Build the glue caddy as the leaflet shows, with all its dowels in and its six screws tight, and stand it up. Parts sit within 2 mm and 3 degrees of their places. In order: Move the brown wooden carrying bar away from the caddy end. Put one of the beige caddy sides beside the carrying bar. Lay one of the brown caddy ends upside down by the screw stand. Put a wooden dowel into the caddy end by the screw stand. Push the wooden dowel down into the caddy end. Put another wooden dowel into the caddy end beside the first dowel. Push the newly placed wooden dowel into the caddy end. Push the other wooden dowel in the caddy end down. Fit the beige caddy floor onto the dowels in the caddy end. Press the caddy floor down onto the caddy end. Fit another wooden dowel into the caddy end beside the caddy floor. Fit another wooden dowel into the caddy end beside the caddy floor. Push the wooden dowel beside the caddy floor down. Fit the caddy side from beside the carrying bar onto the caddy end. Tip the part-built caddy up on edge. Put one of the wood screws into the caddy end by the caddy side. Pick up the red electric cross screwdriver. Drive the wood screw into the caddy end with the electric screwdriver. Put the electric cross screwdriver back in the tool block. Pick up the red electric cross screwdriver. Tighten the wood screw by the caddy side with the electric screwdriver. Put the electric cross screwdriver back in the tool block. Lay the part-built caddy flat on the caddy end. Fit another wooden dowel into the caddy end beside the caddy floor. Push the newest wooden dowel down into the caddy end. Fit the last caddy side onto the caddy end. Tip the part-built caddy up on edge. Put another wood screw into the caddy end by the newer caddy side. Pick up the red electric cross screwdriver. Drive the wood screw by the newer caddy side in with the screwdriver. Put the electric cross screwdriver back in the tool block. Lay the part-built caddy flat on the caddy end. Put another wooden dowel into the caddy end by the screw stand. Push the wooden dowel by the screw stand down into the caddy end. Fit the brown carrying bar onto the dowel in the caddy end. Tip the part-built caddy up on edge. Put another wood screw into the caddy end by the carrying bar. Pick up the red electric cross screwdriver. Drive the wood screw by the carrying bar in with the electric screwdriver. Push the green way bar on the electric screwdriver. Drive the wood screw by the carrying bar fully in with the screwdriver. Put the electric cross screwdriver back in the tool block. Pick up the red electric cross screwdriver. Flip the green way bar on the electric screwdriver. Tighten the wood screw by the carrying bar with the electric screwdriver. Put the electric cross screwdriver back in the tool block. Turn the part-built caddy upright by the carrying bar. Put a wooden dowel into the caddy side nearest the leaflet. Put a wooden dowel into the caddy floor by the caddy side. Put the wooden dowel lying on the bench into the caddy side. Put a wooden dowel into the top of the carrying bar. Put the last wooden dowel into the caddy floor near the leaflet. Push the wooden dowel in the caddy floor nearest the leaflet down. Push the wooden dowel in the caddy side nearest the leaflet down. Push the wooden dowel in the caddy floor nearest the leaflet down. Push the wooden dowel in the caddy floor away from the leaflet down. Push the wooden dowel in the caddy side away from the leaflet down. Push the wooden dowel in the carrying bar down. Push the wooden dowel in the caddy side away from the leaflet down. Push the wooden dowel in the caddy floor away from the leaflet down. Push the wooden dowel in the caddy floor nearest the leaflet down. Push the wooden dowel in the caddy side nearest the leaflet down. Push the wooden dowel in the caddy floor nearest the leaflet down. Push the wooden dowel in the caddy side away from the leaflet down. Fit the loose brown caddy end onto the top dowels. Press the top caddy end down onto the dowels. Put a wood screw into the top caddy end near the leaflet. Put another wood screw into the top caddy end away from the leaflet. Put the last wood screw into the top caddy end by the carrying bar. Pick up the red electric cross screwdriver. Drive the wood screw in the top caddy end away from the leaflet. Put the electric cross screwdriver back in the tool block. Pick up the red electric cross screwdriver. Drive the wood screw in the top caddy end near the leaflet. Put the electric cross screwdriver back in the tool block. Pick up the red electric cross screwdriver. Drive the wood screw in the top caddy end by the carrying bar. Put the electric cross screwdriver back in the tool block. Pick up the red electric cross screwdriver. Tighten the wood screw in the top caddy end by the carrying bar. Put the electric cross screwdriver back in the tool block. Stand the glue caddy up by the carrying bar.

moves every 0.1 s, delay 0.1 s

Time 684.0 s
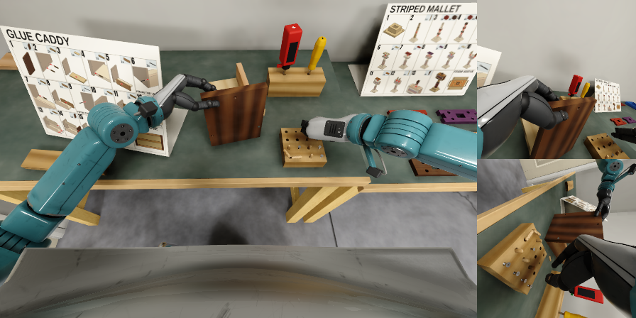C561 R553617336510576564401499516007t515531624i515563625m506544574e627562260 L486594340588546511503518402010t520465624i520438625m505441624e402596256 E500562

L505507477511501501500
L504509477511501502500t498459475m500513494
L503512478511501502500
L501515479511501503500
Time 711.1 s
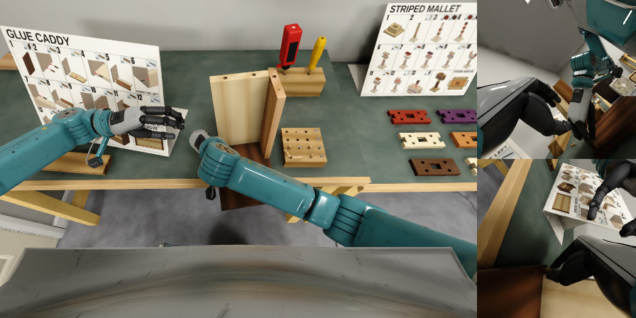C562 R484630332532581550420495559000t515537625i516555626m507544567e555600269 L461604325582556511443582501044t515482625i521424626m504424626e383575262 E500562

R500504501m500501498
R500504501
hold
hold
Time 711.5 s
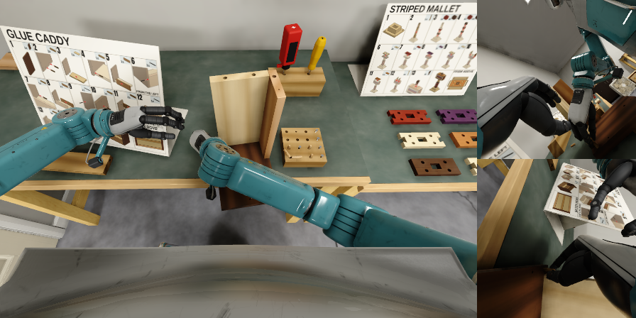C562 R484630332532581550420495559000t515537624i516554626m506545565e555601269 L461604326582556511443582501044t515482625i521424626m504424626e383575262 E500562

hold
R500501500t501505499i501496499
R500500500t501500500i500500501
Rt500499500i500501500
Rt500498500i500501500
Rt500498500i500502500
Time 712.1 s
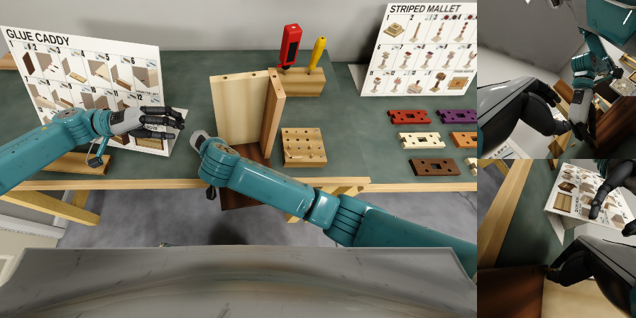C562 R484630332532581550420495559000t515535625i516555626m506545565e555601269 L461604325582556511443582501044t515482625i521424626m504424626e383575262 E500562

Rt500497500i499504500
R500500500t500493499i498514499m500499503
Rt501495499i498516498m500499505
Rt500498500i499508497m500498505
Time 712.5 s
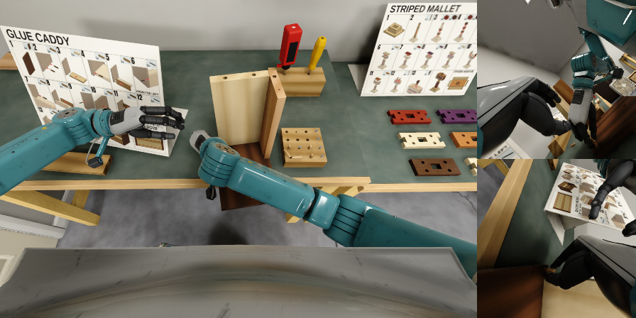C562 R484630332532581550420495559009t515530624i515564626m507544568e555600269 L461604325582556511443582501044t515482625i521424626m504424626e383575262 E500562

Rt500501500i500500499m500499504
Rm500499503
Ri500497501m500500502
Rm500500502
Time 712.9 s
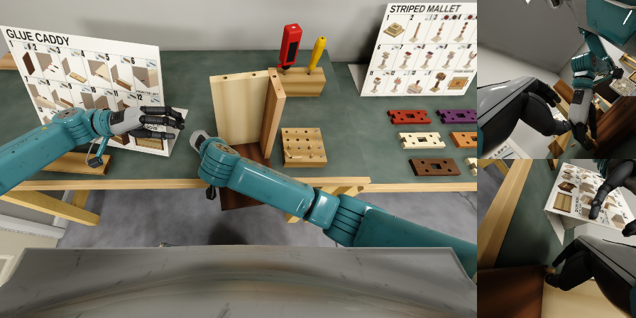C562 R484630332532581550420495559008t515530624i515565625m507542572e555600269 L461604325582556511443582501044t515482625i521424626m504424626e383575262 E500562

hold
Ri500499500m500501502
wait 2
R500499500
R499495497
R497490493
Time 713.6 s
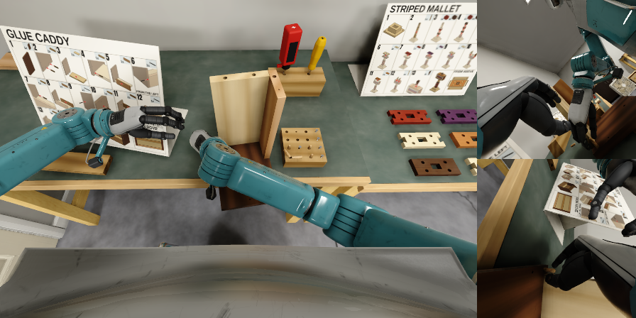C562 R484629332532581550420495559008t515530624i515563626m507543574e555600269 L461604325582556511443582501044t515482625i521424626m504424626e383575262 E500562

R496487490500499500500
R497486489501498499500
R502488489503493499500e512500503
R508492489505488499500
